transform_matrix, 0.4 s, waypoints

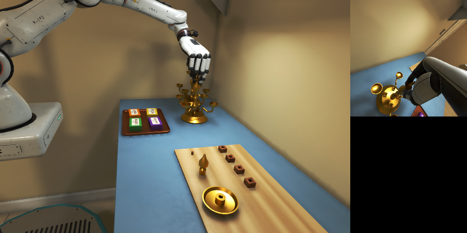R 771 156 195, 2 -4 -100, 38 -92 4, 3, tips 21 48 176, 23 81 178, 9 64 89, -14 61 80, -31 60 72. Base. Camera 393 -678 392, 29 87 -39, 95 -30 5
matrix: 0.923 0.384 0.016 0.771 0.384 -0.923 -0.035 0.156 0.001 0.039 -0.999 0.195; gripper: 0.003; thumb: 0.021 0.048 0.176; index: 0.023 0.081 0.178; middle: 0.009 0.064 0.089; ring: -0.014 0.061 0.080; little: -0.031 0.060 0.072
base: 0.000 0.000 0.000

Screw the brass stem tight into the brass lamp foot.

matrix: 0.923 0.384 0.017 0.772 0.384 -0.923 -0.034 0.154 0.002 0.038 -0.999 0.197; gripper: 0.000; thumb: 0.023 0.065 0.171; index: 0.026 0.065 0.172; ring: -0.014 0.061 0.079
